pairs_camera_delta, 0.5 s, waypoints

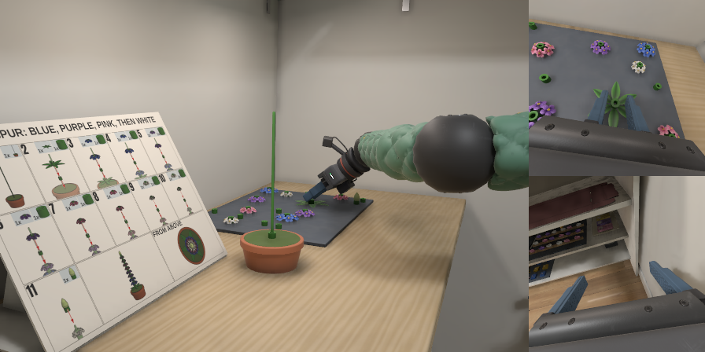R 696 295 1304, -75 45 49, 47 -15 87, 110. L 125 50 1337, -65 55 53, 55 -14 83, 31. Base. Camera 1082, 1 -98 -18

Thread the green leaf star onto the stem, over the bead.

R: position x=+0 y=+0 z=+0 rotation rx=+0.1 ry=+0.0 rz=+0.0 | L: position x=+0 y=+6 z=+1 grip=-19 | base forward=+0 left=+0 turn_left=+0.0
